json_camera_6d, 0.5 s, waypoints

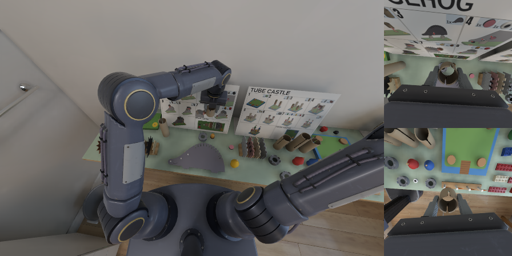R 710 145 476, 0 58 81, 100 -2 1, 44. L 96 -93 646, 3 43 90, 99 13 -9, 44. Base. Head 0 54. Camera 683, 0 -58 -82
{"right": {"position": [0.710, 0.145, 0.476], "rotation": [-0.021, -0.815, 0.579, 1.000, -0.019, 0.010], "gripper": 0.044}, "left": {"position": [0.096, -0.093, 0.646], "rotation": [0.154, -0.894, 0.421, 0.988, 0.129, -0.089], "gripper": 0.044}, "base": [0.000, 0.000, 0.000], "head": [-0.002, 0.951]}

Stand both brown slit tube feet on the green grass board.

{"right": {"position": [0.709, 0.144, 0.475], "rotation": [-0.021, -0.815, 0.579, 1.000, -0.019, 0.009], "gripper": 0.042}, "left": {"position": [0.095, -0.093, 0.646], "rotation": [0.154, -0.894, 0.422, 0.988, 0.128, -0.090], "gripper": 0.042}, "base": [0.010, 0.129, 0.026], "head": [-0.003, 0.950]}
